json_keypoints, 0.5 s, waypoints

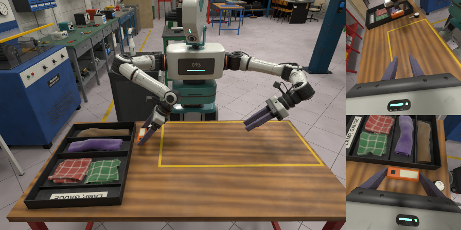R 466 -281 897, 0 -60 -80, -100 -1 0, 115. L 510 208 979, -4 -75 -67, -99 13 -9, 40. Base. Camera 1299 -106 1535, -85 -2 -53, -1 100 -2
{"right": {"points": [465.7, -209.5, 992.8, 533.5, -280.9, 896.7, 399.0, -282.1, 896.8]}, "left": {"points": [514.7, 297.3, 1058.8, 480.5, 211.7, 976.3, 540.0, 203.9, 981.7]}, "base": [0.0, 0.0, 0.000]}

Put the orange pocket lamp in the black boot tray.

{"right": {"points": [474.8, -214.0, 1024.5, 545.8, -280.0, 928.9, 417.8, -292.4, 928.9]}, "left": {"points": [515.2, 296.1, 1059.0, 480.6, 210.9, 976.3, 540.1, 203.1, 981.2]}, "base": [0.0, -0.2, 0.001]}
